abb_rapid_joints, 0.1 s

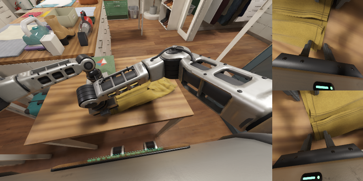R joints 76 -8 -104 94 66 -89 93, 318 92 820, 19 -11 -98, 20 -97 15, 40. L joints 65 37 -82 94 80 -79 -112, 432 118 818, -9 -18 -98, -22 96 -16, 40. Torso joints 404. Base. Head -8 55. Camera 111 -10 1266, 57 -8 -82, -14 -99 0
T_ROB_R: MoveAbsJ [75.5,-7.8,-103.5,93.9,65.8,-89.1,93.0], vmax, fine, tool0;
T_ROB_R: g_MoveTo 39.8;
T_ROB_L: MoveAbsJ [65.3,37.0,-81.8,94.5,79.9,-78.8,-112.2], vmax, fine, tool0;
T_ROB_L: g_MoveTo 40.3;
Set_torso [403.6];
Set_base [0.0,0.0,0.0];
Set_head [-7.9,54.9];

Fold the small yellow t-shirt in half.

T_ROB_R: MoveAbsJ [75.3,-7.7,-103.7,93.7,65.5,-88.8,92.8], vmax, fine, tool0;
T_ROB_L: MoveAbsJ [65.0,36.8,-81.9,94.1,79.7,-78.5,-112.4], vmax, fine, tool0;
